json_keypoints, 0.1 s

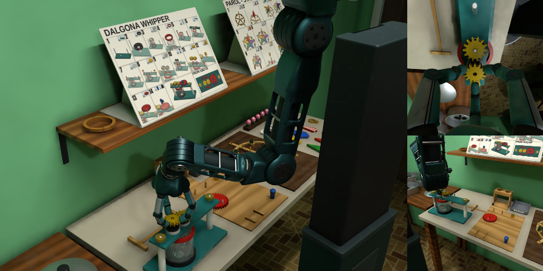R 251 259 971, 0 0 -100, -97 26 0, 37, tips 0 -27 151, 23 13 152, -23 13 152. Base. Camera -525 797 1698, 68 -57 -45, -64 -77 0
{"arm": {"points": [250.2, 259.3, 1091.1, 278.0, 251.7, 971.2, 223.1, 266.5, 971.0], "thumb": [0.0, -27.2, 151.5], "index": [23.2, 13.4, 151.6], "middle": [-22.6, 13.1, 151.7]}, "base": [0.0, 0.0, 0.000]}

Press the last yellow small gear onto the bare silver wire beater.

{"arm": {"points": [250.2, 259.4, 1090.0, 270.9, 253.7, 970.1, 230.2, 264.7, 970.0], "thumb": [0.0, -16.5, 147.3], "index": [8.8, 5.4, 145.1], "middle": [-7.9, 4.8, 144.4]}}
